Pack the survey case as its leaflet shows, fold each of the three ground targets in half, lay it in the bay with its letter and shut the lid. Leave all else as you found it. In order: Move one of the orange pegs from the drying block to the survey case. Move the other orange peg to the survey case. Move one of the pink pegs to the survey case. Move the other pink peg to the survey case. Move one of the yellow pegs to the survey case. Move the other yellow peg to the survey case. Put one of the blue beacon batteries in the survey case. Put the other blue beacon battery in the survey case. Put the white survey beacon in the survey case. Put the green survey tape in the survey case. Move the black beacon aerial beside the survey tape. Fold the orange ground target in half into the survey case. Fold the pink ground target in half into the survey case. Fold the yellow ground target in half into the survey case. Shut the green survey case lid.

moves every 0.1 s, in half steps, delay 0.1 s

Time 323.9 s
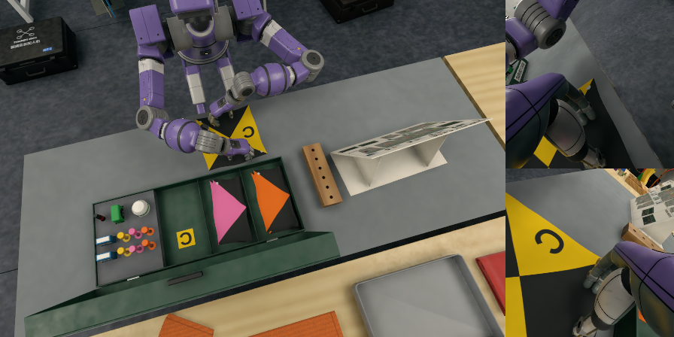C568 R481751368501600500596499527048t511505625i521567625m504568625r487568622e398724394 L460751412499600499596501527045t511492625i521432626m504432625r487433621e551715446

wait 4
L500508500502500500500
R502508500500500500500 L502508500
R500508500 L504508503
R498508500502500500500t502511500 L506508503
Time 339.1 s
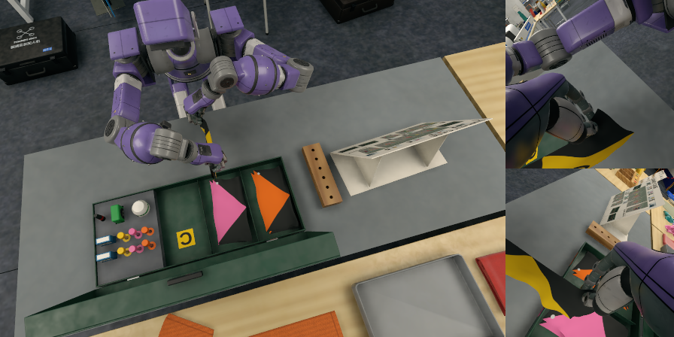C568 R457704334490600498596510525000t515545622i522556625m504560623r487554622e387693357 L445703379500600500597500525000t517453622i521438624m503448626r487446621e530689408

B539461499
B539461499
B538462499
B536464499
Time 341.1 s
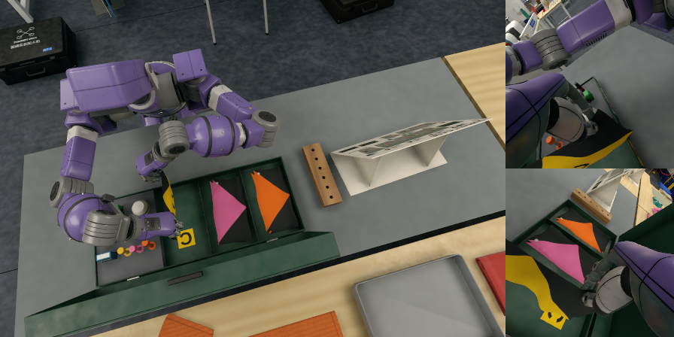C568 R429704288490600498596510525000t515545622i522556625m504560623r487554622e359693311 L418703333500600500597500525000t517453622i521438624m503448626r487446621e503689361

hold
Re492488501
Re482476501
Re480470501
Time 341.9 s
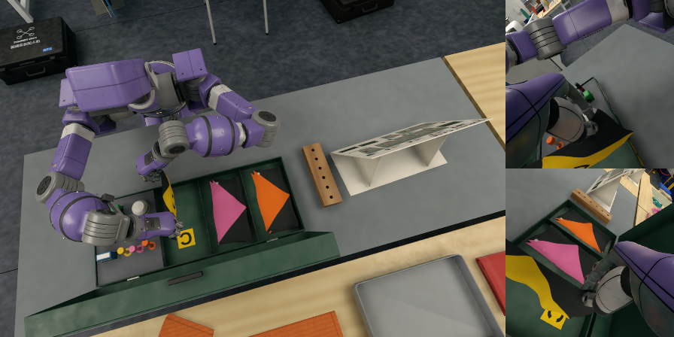C568 R429704288490600498596510525000t515545622i522556625m504560623r487554622e355687312 L418703333500600500597500525000t517453622i521438624m503448626r487446621e503689361

hold
hold
hold
hold
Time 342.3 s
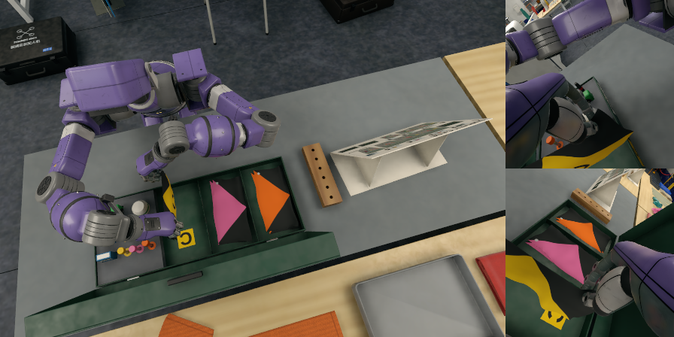C568 R429704288490600498596510525000t515545622i522556625m504560623r487554622e355687312 L418703333500600500597500525000t517453622i521438624m503448626r487446621e503689361

hold
hold
R497502495 L497502495
R494504489 L494504489
R489508478500500502500 L489508478
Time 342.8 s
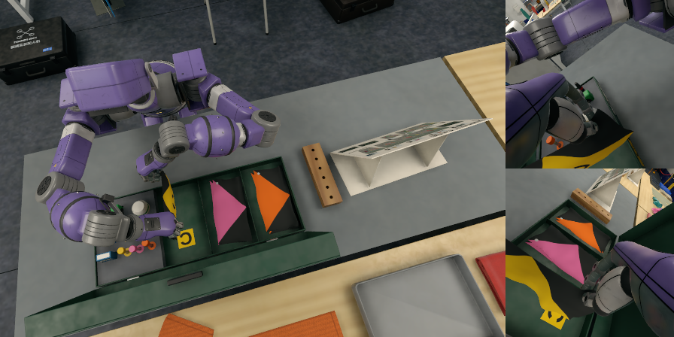C568 R429704287490600498596510525000t515545622i522556625m504560623r487554622e355687312 L418703333500600500597500525000t517453622i521438624m503448626r487446621e503689361

R486510472 L484508471500500498500
R481510467 L479512467
R475512462498498502500 L477514462
R474514460497498504500 L476514460500498498500
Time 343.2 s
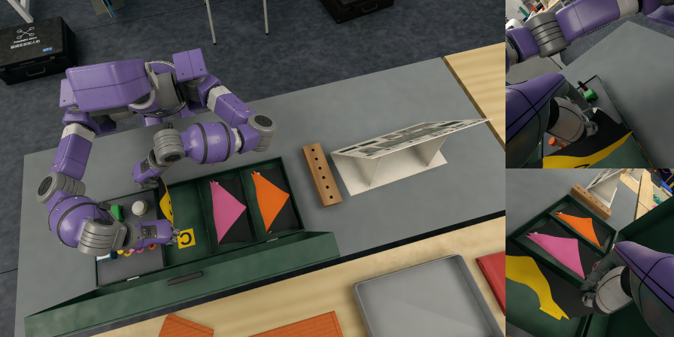C568 R425706281489599498596511525000t515545622i522556625m504560623r487554622e355687312 L414706326501600500597499525000t517453622i521438624m503448626r487446621e497690356

R477518462e502494500 L475516462
R483528467499500504500 L480526471
R487538476 L485538480500500498500
R496544487497500504500 L494544489
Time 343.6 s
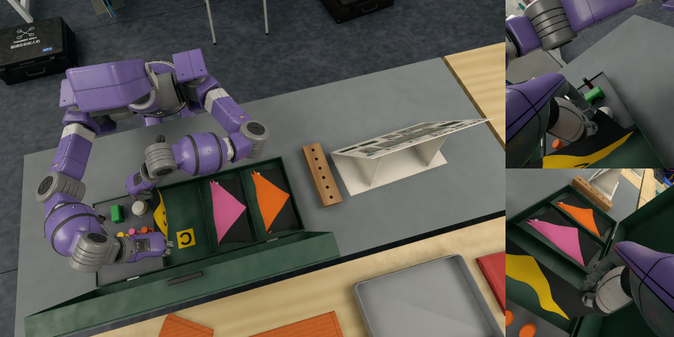C568 R421710274487599497596513525000t515545622i522556625m504560623r487554622e356687312 L410709319502600501597498525000t517453622i521438624m503448626r487446621e493691352

R501546496497500504500 L499546496500500498500
R512544504499500504500 L512544504
R523542507499500504500 L521542505500500498500e522516517
R533538509 L531538507
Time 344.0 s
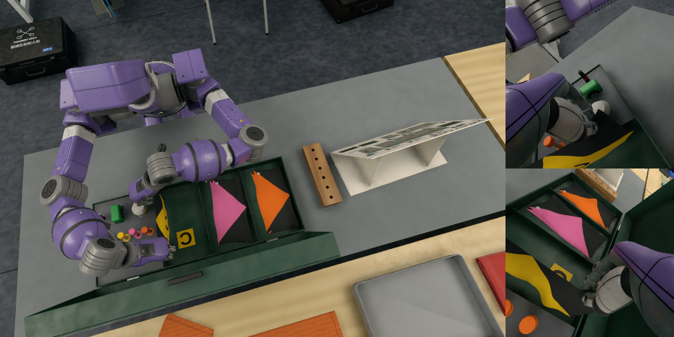C568 R422720273484599496595516525000t515545622i522556625m504560623r487554622e356693311 L411720318503600501597497525000t517453622i521438624m503448626r487446621e495697353

R537532510498500502500 L533534511500500498500
R537534510499500504500 L535536511500500498500
R537534510 L535534509500500498500
R535534509 L535536507500500498500
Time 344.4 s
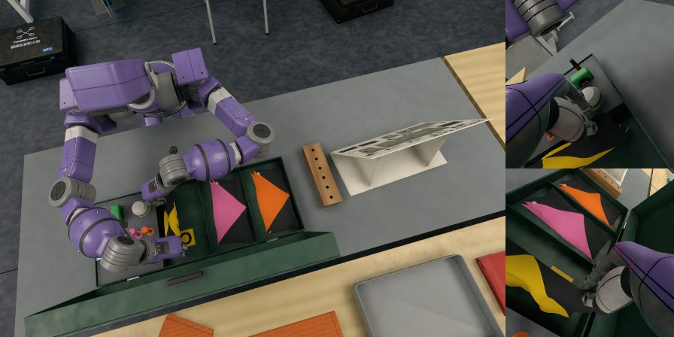C568 R429728275482598496595519525000t515545622i522556625m504560623r487554622e362696311 L418727320505600501597495525000t517453622i521438624m503448626r487446621e501701359

R535534509 L533536507
R535536507498500502500 L533538509500500498500
R532534505 L531538509
R531536507 L531538509
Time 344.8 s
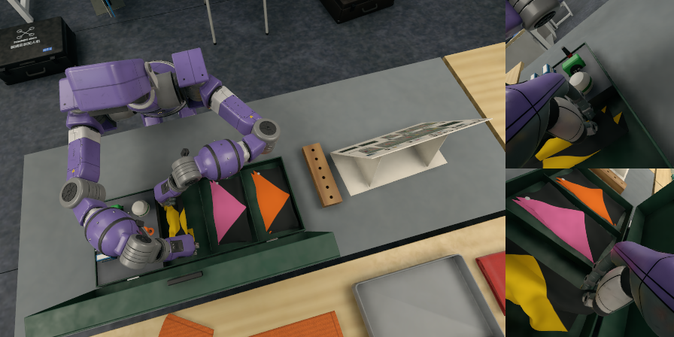C568 R436734276481598495595519525000t515545622i522556625m504560623r487554622e366698312 L424734321506600501597494525000t517453622i521438624m503448626r487446621e505704363

R531538509 L531538509
R529532508500500502500 L529532506500500498500
R525526508 L523528505
R518520505 L516520504
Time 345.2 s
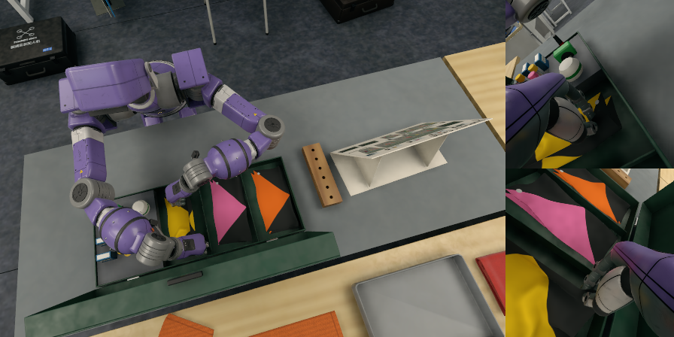C568 R443742278480598495595521525000t515545622i522556625m504560623r487554622e372702313 L431742323506600501597493525000t517453622i521438624m503448626r487446621e509709370

R512514504 L510514503
L506506501
hold
hold
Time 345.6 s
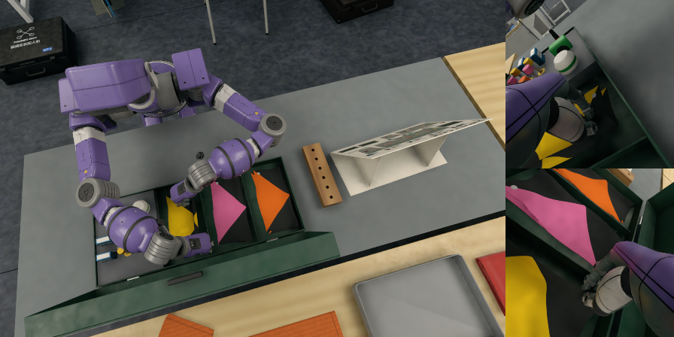C568 R445745279480598495595521525000t515545622i522556625m504560623r487554622e373703314 L433745324507600501597493525000t517453622i521438624m503448626r487446621e510710371

hold
L502500502
R502500500500500498500 L504500503
R504498501501500496500 L506500503
R506498501501500496500e496496497 L506500503
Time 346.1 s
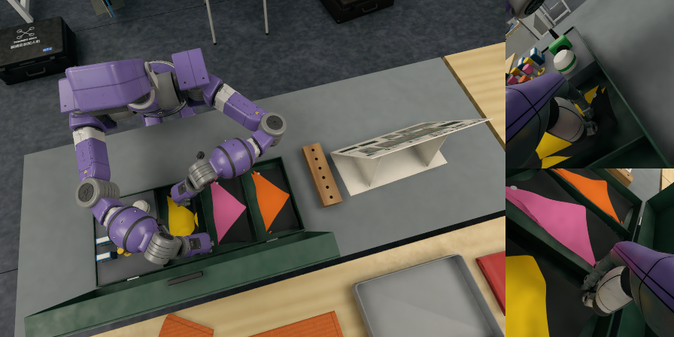C568 R445744279481598495595519525000t515545622i522556625m504560623r487554622e373703314 L434745324507600501596493525000t517453622i521438624m503448626r487446621e510710372

R506498501501500496500 L506500503e506494503
R504498501501500496500 L506498503e505492505
R504496501501500494500 L506498503
R504498501501500494500 L506498503
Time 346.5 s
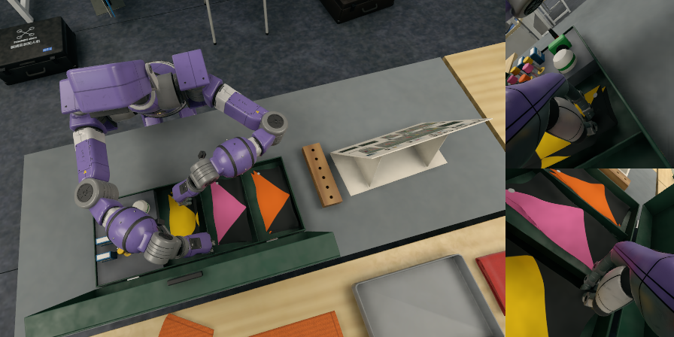C568 R447744279484599495595516525000t515545622i522556625m504560623r487554622e372703313 L435744324507600501596493525000t517453622i521438624m503448626r487446621e511709373

R504502501 L506500503
R504500501502500498500
R502500500 L502500502
hold
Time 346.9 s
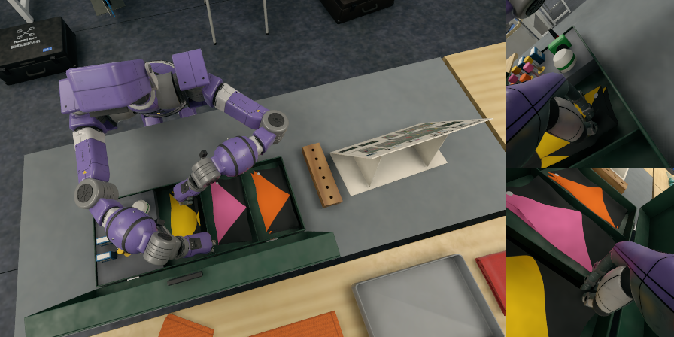C568 R447744280486599497596514525000t515545622i522556625m504560623r487554622e372703313 L436744325507600501596493525000t517453622i521438624m503448626r487446621e512709374

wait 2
Rt502511495i498489496m500499500r500501500 Lt500488495m501507497r500499500
Rt501501499i498496498m500501501r500504500 Lt499499499i500503500m501500498r500496500
Rt501490502i499504500m500503502r500508500 Lt499512502i500500501m501492499r500492500
Rt501487503i499507501r500508500 Lt498516502m501489499r500492500
Rt501486503i500508501m500502501 Lt498516502i500499501m501490500
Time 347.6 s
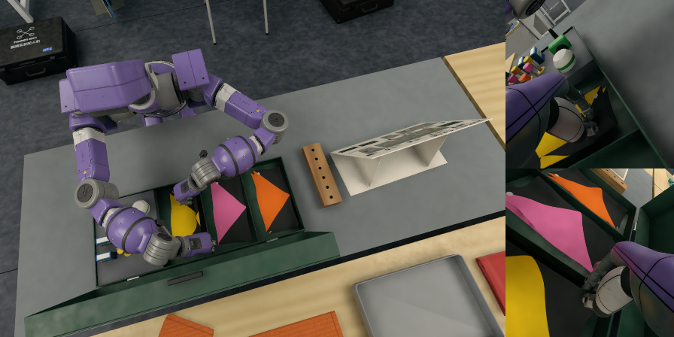C568 R447744280486599497596514525001t515542622i521556625m504561624r487558622e372703313 L436744325507600501596493525000t517455622i521438625m504446625r487442621e512709374

Rt500493501i500504500 Lt499508501m500495501
Rt500498500 Lm500499500
hold
Lt500499500
hold
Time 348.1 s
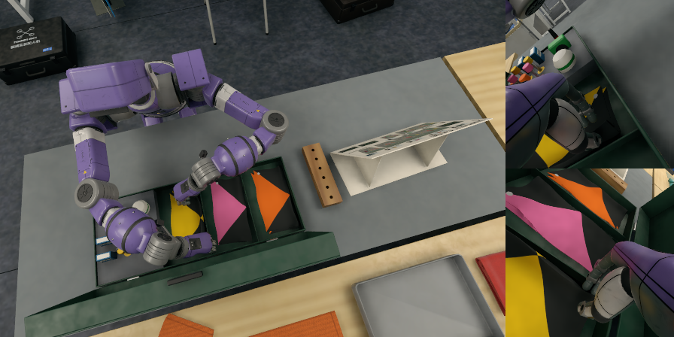C568 R447744280486599497596514525017t515530624i521563625m504563625r487563622e372703313 L436744325507600501596493525017t515469625i521437626m504437625r487437621e512709374

hold
R500492500 L498492498
R498482502 L498482498
R498468502 L496468499
R496458501 L494458501
R495454505500500498500 L493454503
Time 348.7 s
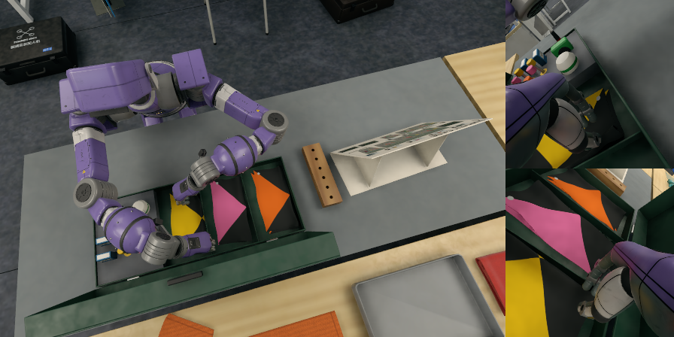C568 R447740280486599497596514525017t515530624i521563625m504563625r487563622e372701313 L435741325507600501596493525017t515469625i521437626m504437625r487437621e512707373

R491456509 L495454507
R488458514500500498500 L494454511500500502500
R487458516500500498500 L494456515499500504500
R489458517501500496500 L494458515499500504500
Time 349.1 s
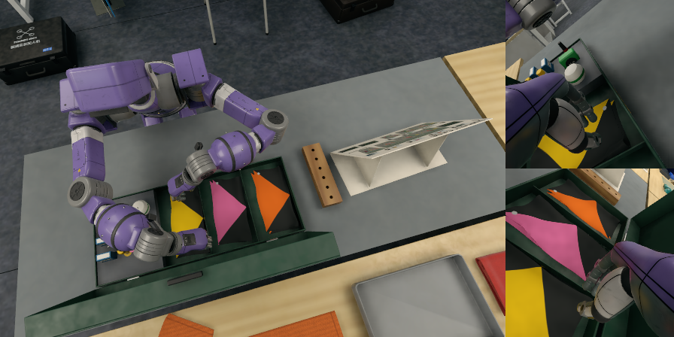C568 R445731282487599497596513525017t515530624i521563625m504563625r487563622e370698313 L434731326506600501597494525017t515469625i521437626m504437625r487437621e511703371

R490460515e480480497 L495458518e504476503
R492468513 L496466514500500502500
R497476510502500498500 L499476510
R499488506
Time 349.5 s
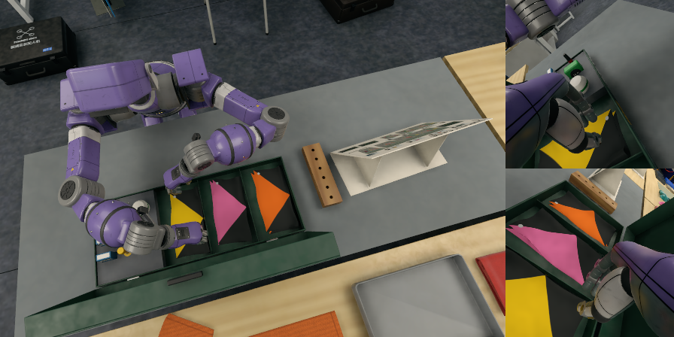C568 R443722285489599497596511525017t515530624i521563625m504563625r487563622e365694312 L433722330504600500597496526017t515469625i521437626m504437625r487437621e512699372

hold
L500500500
hold
E501498
E505481
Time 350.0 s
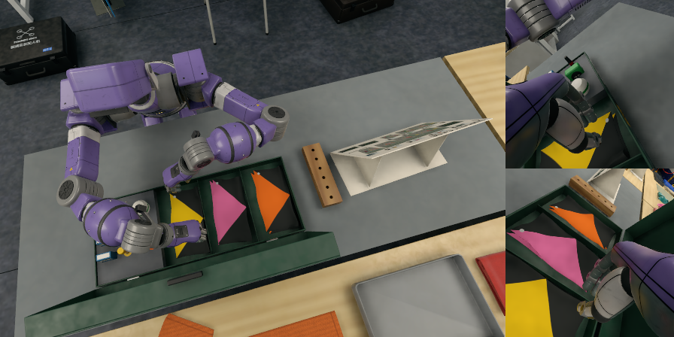C568 R443721285490599498596510525017t515530624i521563625m504563625r487563622e365694312 L433721330504600500597496526017t515469625i521437626m504437625r487437621e512699372

E513454
E520428
E523418
E519431
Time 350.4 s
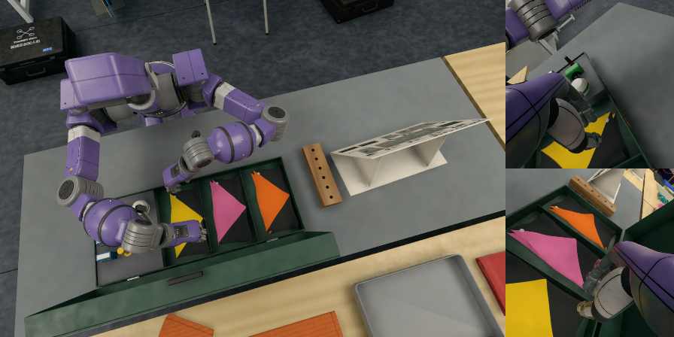C568 R443722285490599498596510525017t515530624i521563625m504563625r487563622e365694312 L433721330504600500597496526017t515469625i521437626m504437625r487437621e512699372

hold
hold
hold
hold
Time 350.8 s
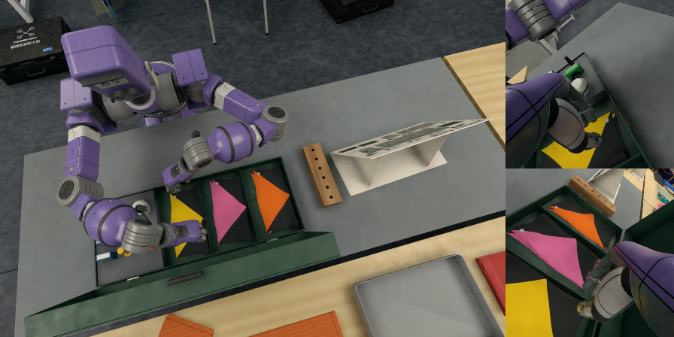C568 R443722285490599498596510525017t515530624i521563625m504563625r487563622e365694312 L433721330504600500597496526017t515469625i521437626m504437625r487437621e512699372

hold
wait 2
R494496500 L506492502500496500500t500505500i500495500m500496500r500495500
R485492502 L512482503499492502500t500510500i500490500m500491500r500490500
R474486506501500498500 L520468503499486502500
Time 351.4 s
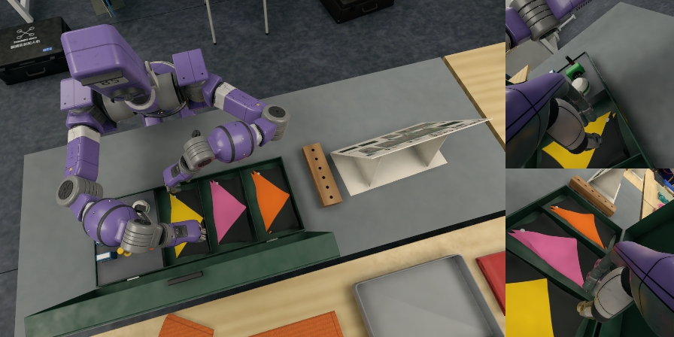C568 R442721286490599498596510525017t515530624i521563625m504563625r487563622e364694312 L434720330503600500596497528026t515474625i521433626m504433625r487432621e512698373

R463482507501500496500 L530456506499480502500i500495500
R452478508502500494500 L537442508499474502500
R446474509502500494500 L543432509499470502500
R444472510502500494500 L547430510499468502500
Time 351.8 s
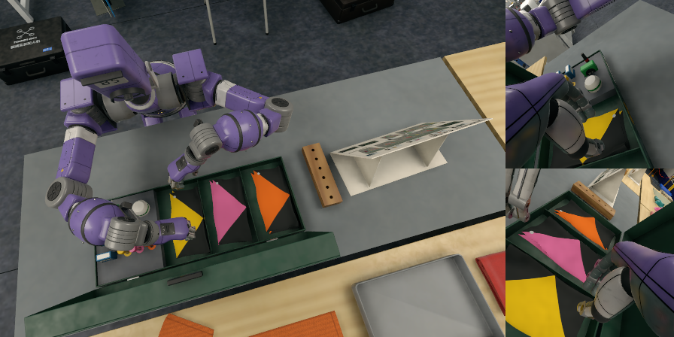C568 R433716287494600498596507525017t515530624i521563625m504563625r487563622e354695311 L441708332501600500589499545036t515479625i521428626m504428625r487427621e516693379

R442472510502500494500 L549430509499466502500e515464539
R442470510 L542434498497468503500e507466529
R440470509503500497500 L533436486497468503500e502470515
R441472512503500495500 L520442470493470504500
